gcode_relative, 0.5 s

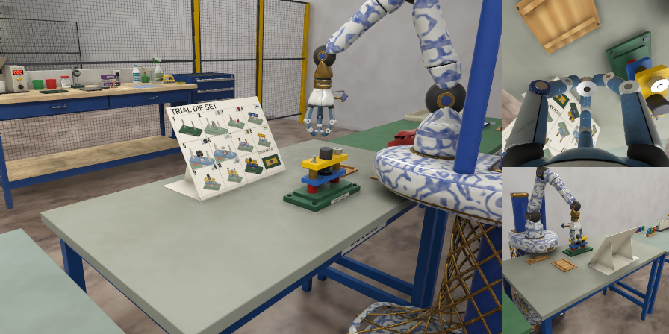R 408 143 166, 0 2 -100, -57 82 1, 25, tips 0 -19 146, 18 11 146, -18 11 146. Base. Camera -320 1246 442, 66 -69 -30, -72 -69 1

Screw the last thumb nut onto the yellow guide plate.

G91 G1 X-59.4 Y100.6 Z21.3 A0.5 B-0.3 C25.2 S10.3
